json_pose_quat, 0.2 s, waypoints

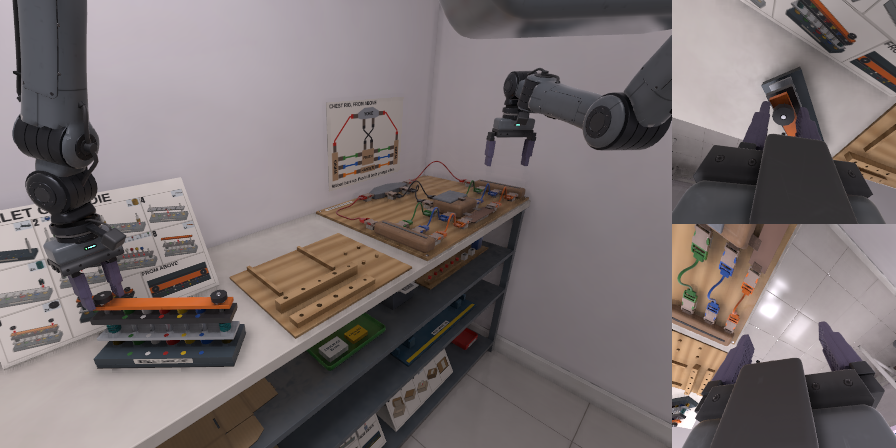R 590 -188 258, 0 0 -100, 0 -100 0, 94. L 59 716 135, 0 0 -100, 88 -48 -1, 39. Base. Camera -407 239 490, 91 8 -40, 8 -100 -2
{"right": {"position": [0.590, -0.188, 0.258], "rotation": [0.000, -1.000, 0.000, 0.000], "gripper": 0.094}, "left": {"position": [0.059, 0.716, 0.135], "rotation": [0.003, -0.861, -0.509, 0.001], "gripper": 0.039}, "base": [0.000, 0.000, 0.000]}

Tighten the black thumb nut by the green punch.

{"left": {"rotation": [0.000, -0.861, -0.509, -0.003], "gripper": 0.034}}
